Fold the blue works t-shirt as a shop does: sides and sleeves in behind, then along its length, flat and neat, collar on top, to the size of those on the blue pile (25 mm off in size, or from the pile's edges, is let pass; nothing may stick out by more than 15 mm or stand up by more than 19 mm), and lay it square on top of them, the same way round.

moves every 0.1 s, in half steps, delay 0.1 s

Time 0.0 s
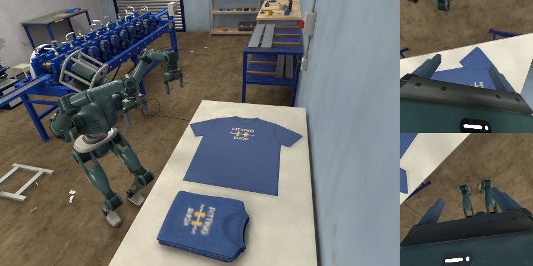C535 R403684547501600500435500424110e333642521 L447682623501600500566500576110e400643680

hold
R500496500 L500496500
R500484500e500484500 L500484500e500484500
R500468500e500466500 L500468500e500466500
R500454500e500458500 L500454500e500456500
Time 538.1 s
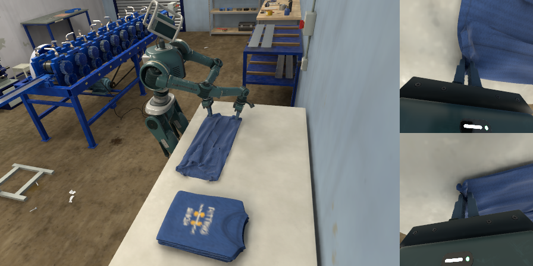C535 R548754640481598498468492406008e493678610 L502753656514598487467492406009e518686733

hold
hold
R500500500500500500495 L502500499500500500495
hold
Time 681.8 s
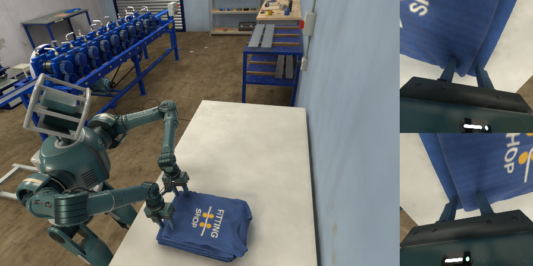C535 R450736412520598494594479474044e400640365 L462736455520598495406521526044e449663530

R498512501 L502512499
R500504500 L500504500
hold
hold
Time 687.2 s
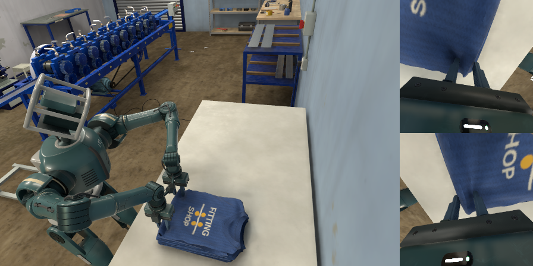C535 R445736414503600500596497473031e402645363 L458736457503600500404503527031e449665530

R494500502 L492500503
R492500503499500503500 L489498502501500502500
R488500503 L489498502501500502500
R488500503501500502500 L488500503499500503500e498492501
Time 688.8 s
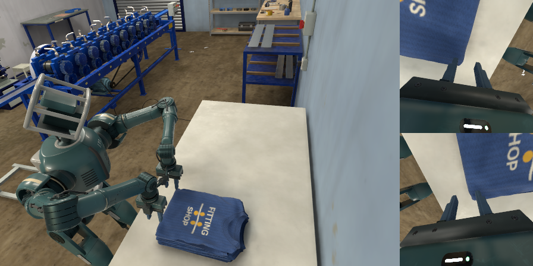C535 R438724415498600501596502473041e396639361 L450724459497600501404497528038e447660532

R521466495 L520464491501500497496
R527466494499500498497 L527466489501500497494
R532466493498500497500 L531468489
R534468494498500497500 L534470489498500497500
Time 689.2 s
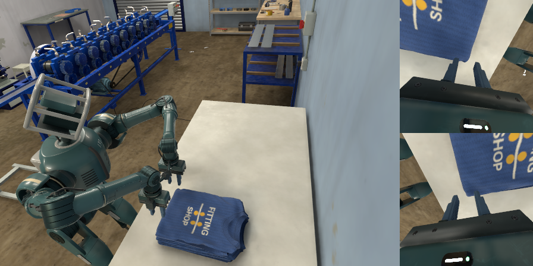C535 R443716414499600501596501473036e395637361 L456716457499600501404499527035e447656531

R539472493499500496500 L535470488
R539474493499500496496 L535472488499500496496
R537476494e506492515 L535476488499500496500
R536478492498500497500 L535478488499500496500
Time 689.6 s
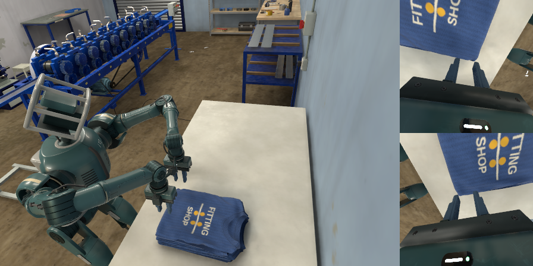C535 R451709413501600500596499473032e396636363 L463709455501600500404501527031e447654528

R534480494 L533480487499500496500
R530484494499500496500 L528482488
R517492496 L517490493
hold
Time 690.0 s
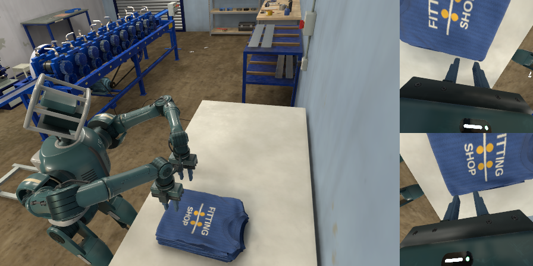C535 R458705411504600499596496473032e398635366 L470705452503600499404503527031e447653524

hold
R514496495500500500504 L512496497499500498504
R528492491500500500513 L528492491499500498513
R538490489 L539490486
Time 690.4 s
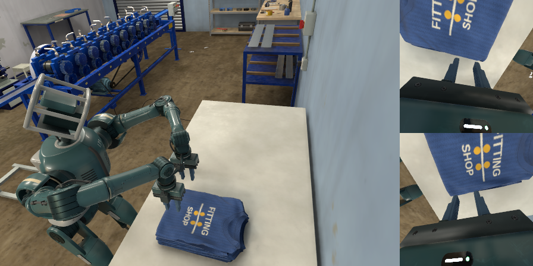C535 R460705411504600499596496473039e398636367 L472704452504600499404504527038e447653524

R546488486499500498511 L545488484502500499512
R550486485 L548486482501500497500e500492464
R554484483501500497512 L553486481499500498512
R555484482 L557484481499500498500
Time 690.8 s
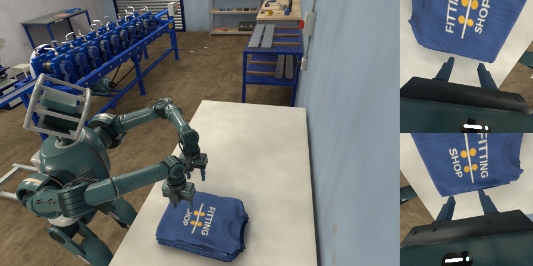C535 R471702408505600499596495473059e402638370 L482702448505600499404505527059e448652517

R555486482499500498512 L557486481501500497512
R556486483 L554484480
R555484485501500497510 L553484481499500496510
R552486484 L551486482
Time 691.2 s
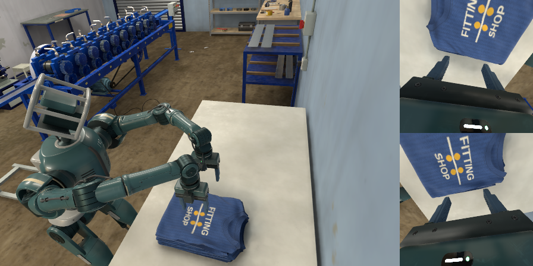C535 R483698404505600499596495473080e408643377 L494698443505600499404505527080e447653505

R548486485498500497506 L548486485499500498507
R541488486 L540488485
R534492489 L531490489501498497500
R520496494 L518494495
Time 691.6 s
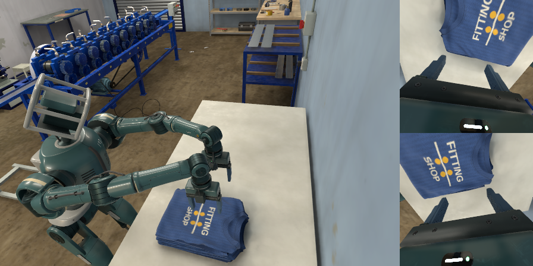C535 R493695401507600498596493473090e414649388 L504696440506600498404506527090e444655490

hold
hold
hold
R499504488500500500493 L496498505
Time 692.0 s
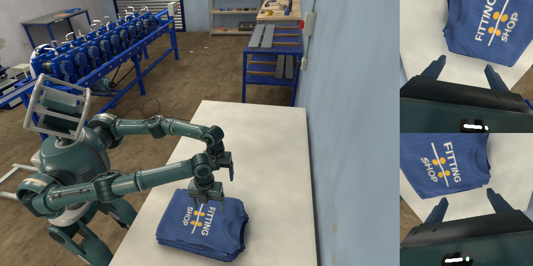C535 R494695400507600498596493473090e416652393 L505695440507600498404507527090e442656484

R497510478502500499484 L491496511
R498516472501500497500 L486494515
R499518470499500498484 L484492516
R497522468 L482492520
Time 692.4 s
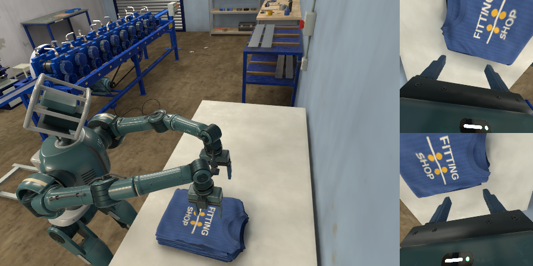C535 R494698395508600498596492473070e415651388 L503694442507600499404507527090e445654491

R496528466500500500488 L480492521499500503500
R496530466 L479490522
R499532467501500497490 L477490523
R500536471 L477492523
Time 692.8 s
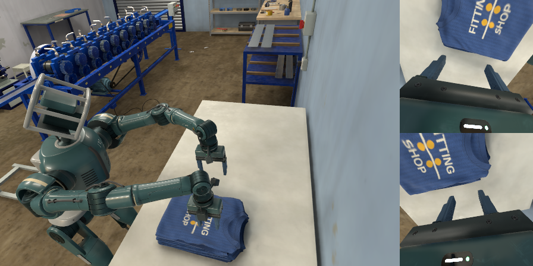C535 R493704388508600498596492473049e414653382 L498692447507600499404507527090e446651502

R499540474500500500492 L478490525501500502500
R499542477 L476490526
R498544479500500500493 L475490527499500503500
R500546483 L474490525
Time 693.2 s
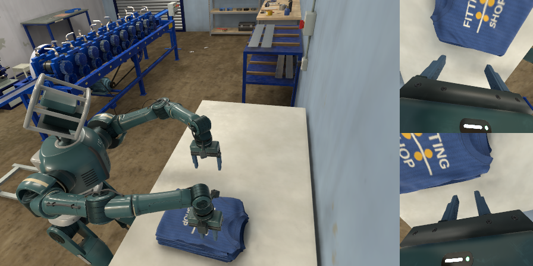C535 R493713382509600498596491473033e413656377 L493690452506600499404506527090e447649511

R503548486500500500495 L475490524
R501552487 L478490525501500502500
R502552489 L480490523
R502550492 L479490522
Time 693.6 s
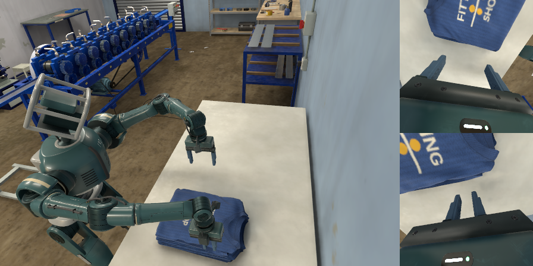C535 R493724379509600498596491473025e414661375 L488688458505600499404505527090e446648520

R501548497 L479492522499500503500
R500544500 L482492520
R501542502 L482492517
R501536502 L484494516
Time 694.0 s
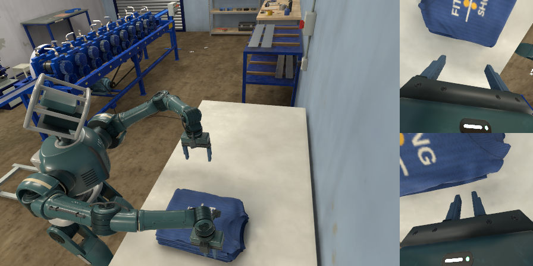C535 R493734379509600498596491473025e414667375 L484686462504600499404505527090e445647526

R500528500 L487496513
R500516500 L493498507501500502500
hold
hold
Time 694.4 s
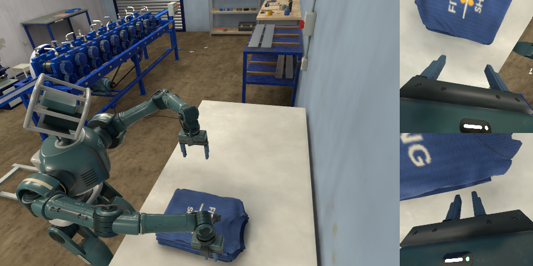C535 R493739379509600498596491473025e415670375 L481685465504600499404504527090e444646529

hold
R501500502
R502500503
R503502508
R502502511
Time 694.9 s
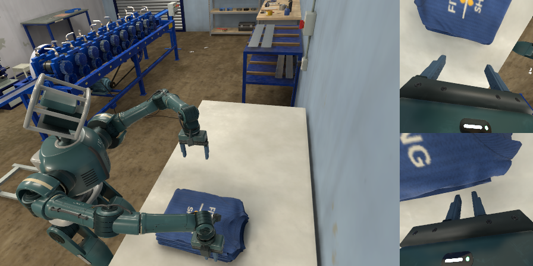C535 R494739379509600498596491473025e415670375 L481685464504600499404504527090e444646529

R502500511
R503498508
R503500508
R501500509
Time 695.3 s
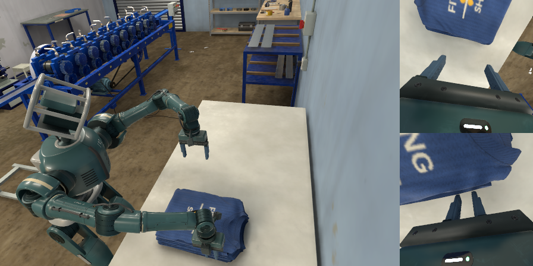C535 R494739381509600498596491473025e416671377 L481685464504600499404504527090e444646529

R501500509
R503500508499500498497
R503500508
R502500506
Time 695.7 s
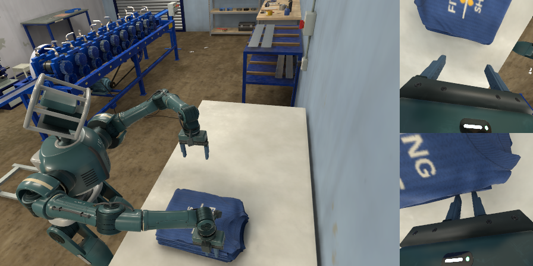C535 R495740383509600498596491473024e416671378 L481685464504600499404504527090e444646529

R502500503
R501500502
hold
hold
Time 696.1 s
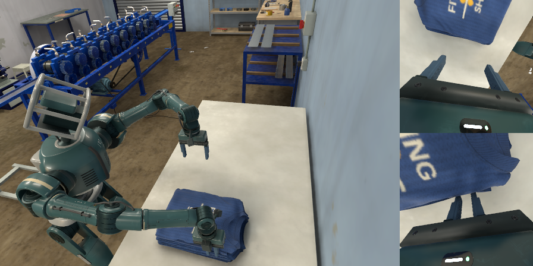C535 R495739384509600498596490473022e416671378 L481685464504600499404504527090e444646529

R500500500500500500503
hold
hold
R499498496500500500497
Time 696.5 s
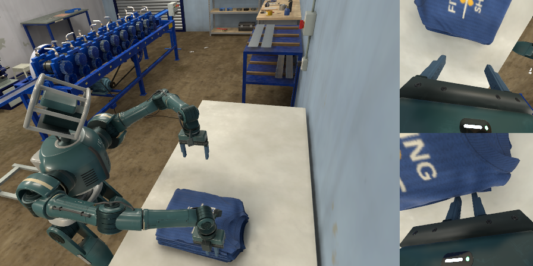C535 R495739384509600498596490473025e416671378 L481685464504600499404504527090e444646529

R498496494
R498490494
R498486494500500500504
R498482497
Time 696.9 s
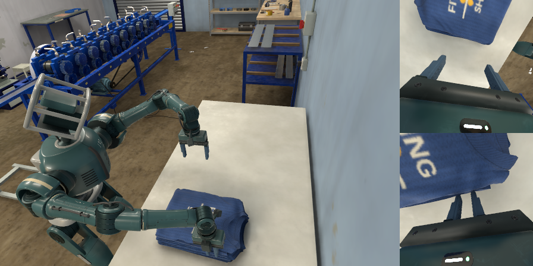C535 R495738383509600498596490473022e416670378 L481685464504600499404504527090e444646529

R497476499501500502509
R497460502
R495448506500500500514
R492440510
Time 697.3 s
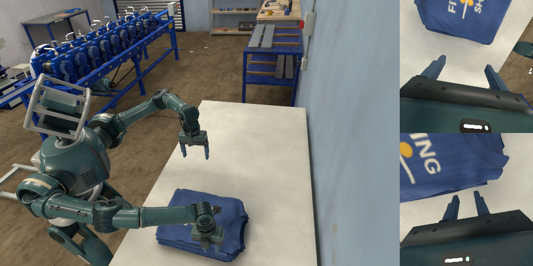C535 R494731383509600498596491473039e415667377 L481685464504600499404504527090e444646529

R492438513500500500515
R491442516
R492448517500500500512e493464505
R490452521
